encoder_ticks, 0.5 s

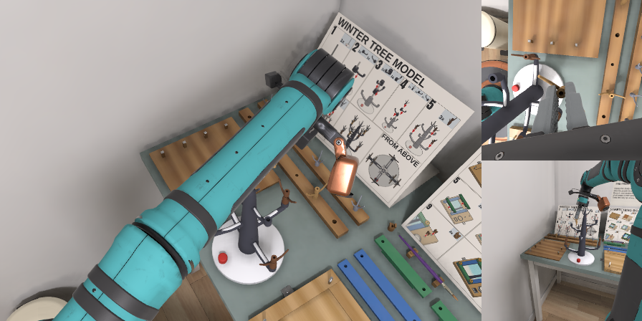R joints 38 -3 95 16 91 94, 536 -298 232, 13 25 -96, 74 -67 -8, 11. Base. Camera 16 -215 925, 58 -1 -81, -2 -100 0
2484,2018,3130,2229,3080,3119,11,0,0,2048

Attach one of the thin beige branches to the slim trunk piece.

2421,1849,3227,2205,3009,3562,0,0,0,2048
